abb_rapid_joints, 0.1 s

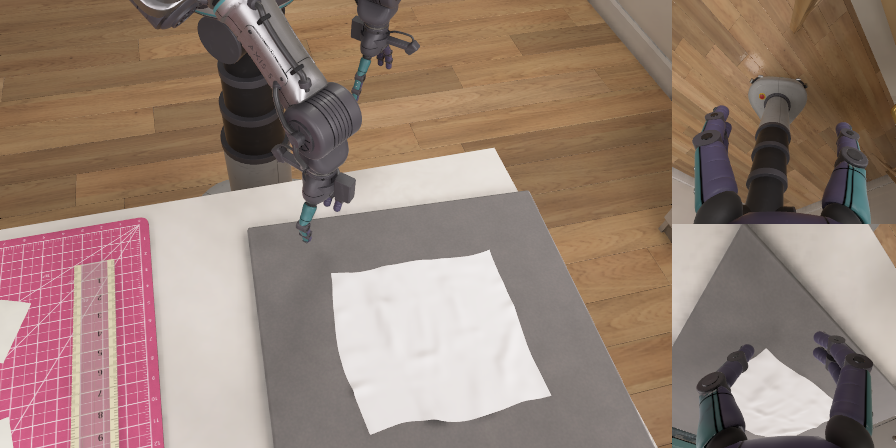R joints 141 20 -9 87 -13 -52 -102, 363 -317 926, 0 0 -100, 0 100 0, 49, tips 0 -31 97, 8 30 97, -8 30 97. L joints 113 6 71 102 110 70 -1, 275 -24 903, 0 0 -100, 0 -100 0, 83, tips 0 50 96, 8 -49 97, -8 -49 97. Torso joints 274. Camera 583 -679 1510, -28 51 -82, 85 52 3
T_ROB_R: MoveAbsJ [141.3,20.5,-8.9,86.7,-12.7,-52.2,-102.1], vmax, fine, tool0;
T_ROB_R: g_MoveTo 49.3;
T_ROB_R: Set_thumb [0.0,-31.0,96.6];
T_ROB_R: Set_index [7.6,29.5,97.2];
T_ROB_R: Set_middle [-7.6,29.5,97.2];
T_ROB_L: MoveAbsJ [112.6,6.5,71.0,102.5,109.7,70.3,-1.2], vmax, fine, tool0;
T_ROB_L: g_MoveTo 83.2;
T_ROB_L: Set_thumb [0.0,50.0,96.0];
T_ROB_L: Set_index [7.6,-49.3,96.7];
T_ROB_L: Set_middle [-7.6,-49.3,96.7];
Set_torso [274.3];

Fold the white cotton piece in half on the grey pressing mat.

T_ROB_R: MoveAbsJ [133.2,22.3,-6.5,73.7,-12.1,-57.0,-104.3], vmax, fine, tool0;
T_ROB_R: g_MoveTo 44.5;
T_ROB_R: Set_thumb [0.0,-33.0,96.6];
T_ROB_R: Set_index [7.6,28.5,97.2];
T_ROB_R: Set_middle [-7.6,28.5,97.2];
